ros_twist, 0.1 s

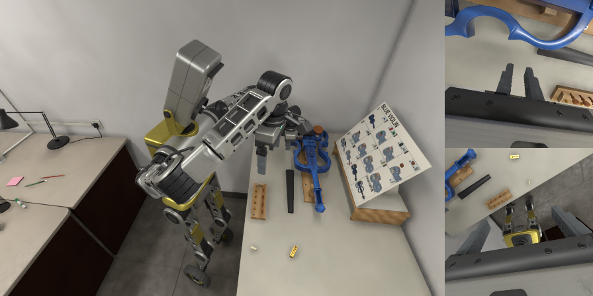R 397 -73 495, 0 0 -100, 0 -100 0, 110. L 359 390 142, 0 2 -100, 30 -95 -2, 21. Base. Camera 524 -513 931, -40 63 -66, 88 47 -9

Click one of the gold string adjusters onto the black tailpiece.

right_twist: {linear: {x: 0.000, y: 0.000, z: 0.000}, angular: {x: 0.00, y: 0.00, z: 0.00}}
right_gripper: {position: 0.110}
left_twist: {linear: {x: -0.068, y: -0.254, z: -0.026}, angular: {x: 0.00, y: 0.00, z: 0.00}}
left_gripper: {position: 0.021}
cmd_vel: {linear: {x: 0.000, y: 0.000}, angular: {z: 0.00}}
